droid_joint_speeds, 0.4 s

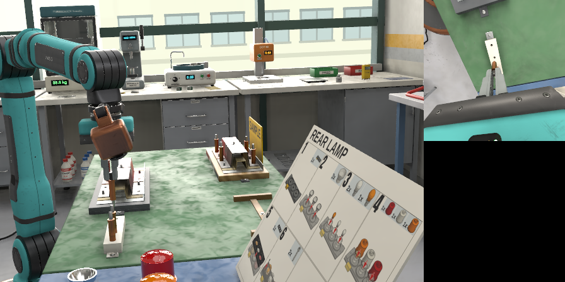R joints 41 -9 105 0 83 32, 445 -332 141, 0 0 -100, 96 29 0, 7. Camera 869 -1365 442, -18 96 -21, 98 18 -4

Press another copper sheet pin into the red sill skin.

[-0.14, -0.14, 0.03, 0.00, 0.11, 0.14, 1.00]
